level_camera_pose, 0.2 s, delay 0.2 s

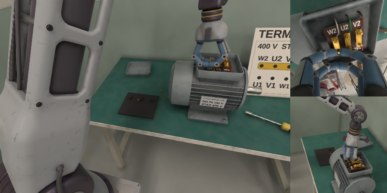R 209 307 475, 10 97 -21, 87 -19 -45, 4, tips 19 -10 131, 18 10 132, -18 5 129, -18 -5 129. Base. Camera 535, -5 68 73, 100 7 0
R552577369510597479587481455004t500500500i500500500m500500500r500500500 B500500500

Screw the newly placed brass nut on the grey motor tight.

R552577369507597478582481445000t500514491i499476481m500482487r500518487
